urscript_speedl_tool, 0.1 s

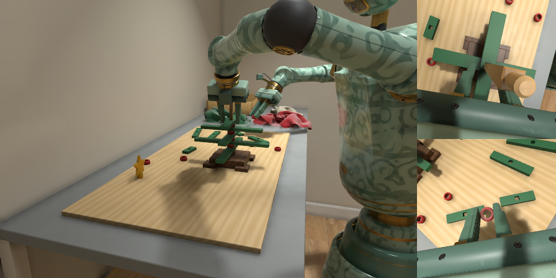R 194 233 1235, -60 73 -32, -46 1 89, 23. L 66 182 897, 11 92 39, 95 1 -30, 37. Base. Camera 341, 0 26 96, 100 0 0

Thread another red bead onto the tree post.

speedl(in_tool([0.177, -0.081, -0.052, -0.02, -0.03, 0.01]), a=5) # right
rq_move(255) # right
speedl(in_tool([0.000, 0.000, 0.000, 0.00, 0.00, 0.00]), a=5) # left
rq_move(150) # left
set_base([0.000, 0.000, 0.00])
